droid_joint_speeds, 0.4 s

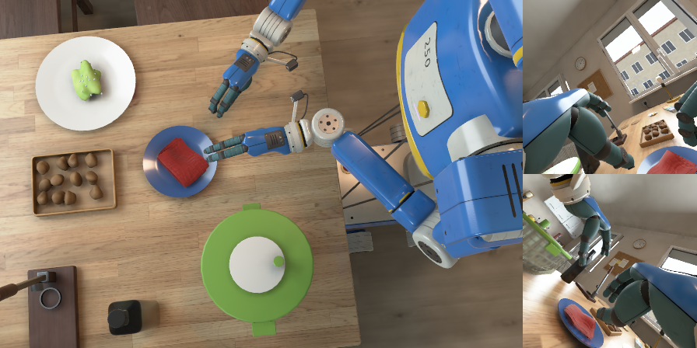R joints 13 50 -61 89 38 32 3, 478 -117 865, 52 56 -65, 43 48 76, 21, tips 15 28 125, 21 65 125, 4 64 125. L joints -4 7 -53 97 93 61 -76, 477 -4 931, 78 -2 -62, -60 -29 -74, 86, tips 15 4 125, 21 -98 126, 4 -97 126. Torso joints 750. Base. Camera 433 320 2160, -2 -21 -98, -99 11 0

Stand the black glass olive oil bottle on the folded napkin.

[-0.23, 0.21, 0.10, 0.33, 0.04, -0.02, -0.11, 0.77, 0.000, 0.000, 0.000, 0.000, 0.000, 0.000, 0.000, 0.000, 0.000, -0.07, 0.16, 0.13, 0.58, 0.31, 0.30, 0.11, 0.03, 0.000, 0.000, 0.000, 0.000, -0.003, -0.001, 0.000, 0.000, 0.000, 0.000, 0.000, 0.000, 0.000]
